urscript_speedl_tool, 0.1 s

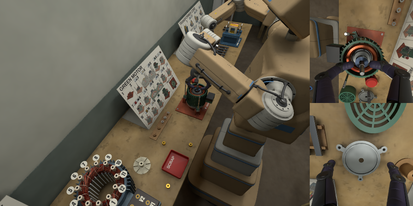R 270 819 1041, 0 100 0, -49 0 -87, 126, tips 0 -75 146, 0 74 147. L 174 717 702, 0 100 0, -94 0 33, 34, tips 0 26 130, 0 -25 131. Base. Camera 862, -7 76 65, 100 9 0

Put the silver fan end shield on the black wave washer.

speedl(in_tool([0.000, 0.000, 0.000, 0.00, 0.00, 0.00]), a=5) # right
rq_move(1) # right
set_thumb([0.000, 0.000, 0.000]) # right
set_index([0.000, 0.000, 0.000]) # right
speedl(in_tool([0.000, 0.000, 0.000, 0.00, 0.00, 0.00]), a=5) # left
rq_move(181) # left
set_thumb([0.000, 0.000, 0.000]) # left
set_index([0.000, 0.005, -0.009]) # left
set_base([0.000, 0.000, 0.00])
